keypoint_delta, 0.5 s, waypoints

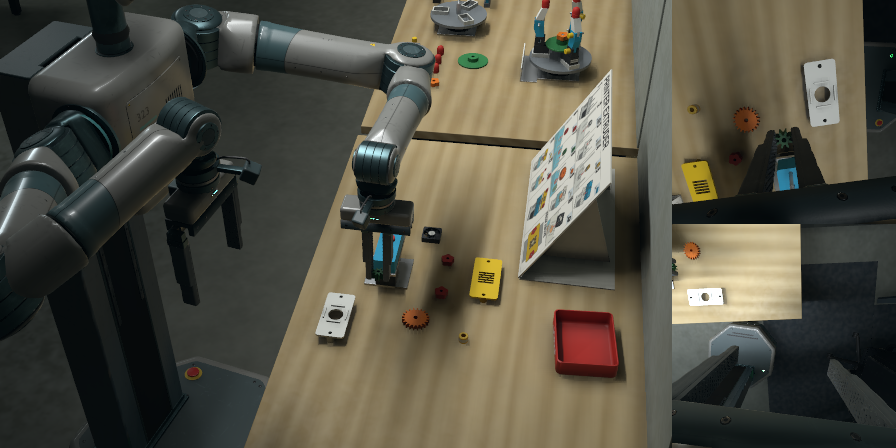R -236 970 1105, 0 100 0, -40 0 -92, 128. L 23 1225 1366, -1 100 1, -98 -1 22, 22. Base. Camera 1333, -3 63 78, 100 5 0

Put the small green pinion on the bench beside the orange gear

R500500500500500500500500499 L499586500512500497489499502 B500500500
